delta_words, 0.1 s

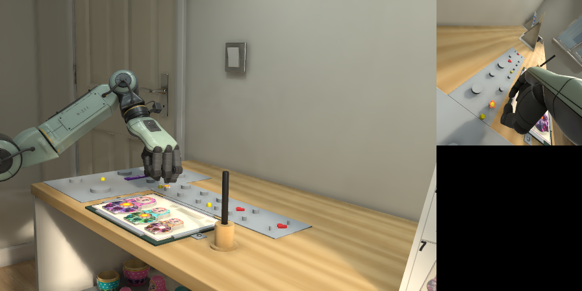R -134 307 1154, 0 100 -1, 72 -1 -69, 8, tips 22 37 129, 24 76 131, 8 53 89, -13 48 80. Camera 1140, 0 18 98, 100 -3 0

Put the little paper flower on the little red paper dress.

R right 2 down 4 away 24 tipaway 0 open 1t500500500i500500500m500500500r500500500
